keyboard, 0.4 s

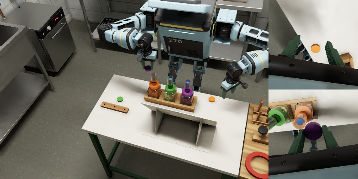R -40 1141 1198, 0 100 0, -96 0 26, 43. L 442 1286 1056, 0 100 0, -85 0 -52, 62. Base. Camera 1410, -8 74 66, 99 11 0

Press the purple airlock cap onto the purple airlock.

R> d105 r6 s48 x1
